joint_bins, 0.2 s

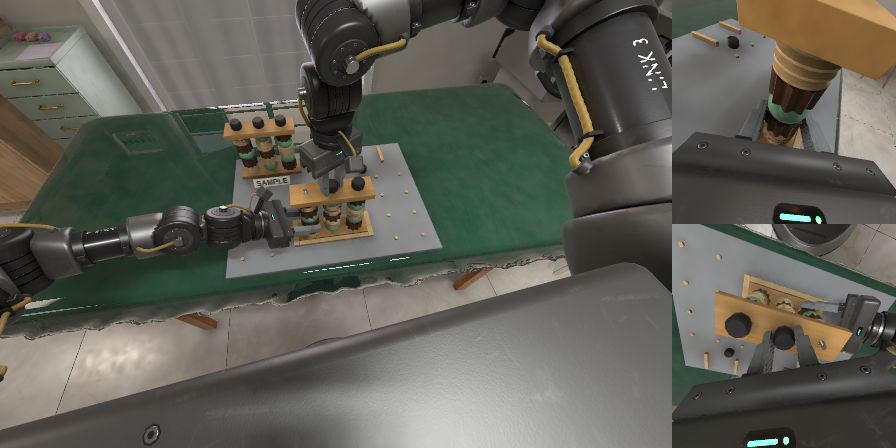R joints 113 14 -106 111 -72 16 162, 465 -93 194, 0 0 -100, -42 91 0, 28. L joints 66 32 -101 108 -7 -6 -117, 471 -39 68, 16 -90 -41, -99 -17 0, 45. Torso joints 680. Camera 117 -17 597, 52 -13 -84, -24 -97 0

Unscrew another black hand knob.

129 128 127 128 129 128 128 50 128 128 128 128 128 128 128 80 128
